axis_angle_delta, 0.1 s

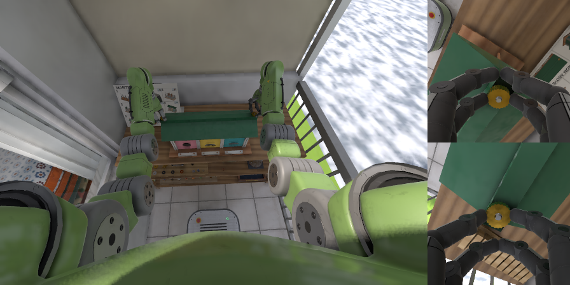R 657 -282 266, 0 0 -100, 87 50 0, 23, tips 19 -19 146, 18 19 146, -18 5 140, -18 -6 140. L 639 272 268, 0 0 -100, 86 51 0, 0, tips 19 9 144, 18 -7 143, -18 -19 147, -18 20 147. Base. Camera 104 -4 893, 50 -3 -87, -5 -100 0

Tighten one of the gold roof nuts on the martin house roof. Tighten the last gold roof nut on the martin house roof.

right position: 0.0 0.0 0.1; rotation: -0.01 -0.15 -0.99 3.0; gripper: 0.8; thumb: 0.0 2.3 -1.1; index: 0.0 -3.2 -1.6; middle: 0.0 -1.4 -0.8; ring: 0.0 1.5 -0.8
left position: 0.1 0.2 0.0; rotation: 0.00 0.02 -1.00 3.0; thumb: 0.0 -0.7 -0.3; index: 0.0 1.0 -0.5; middle: 0.0 2.1 -0.9; ring: 0.0 -2.2 -0.9
base: 0.0 0.0 0.0
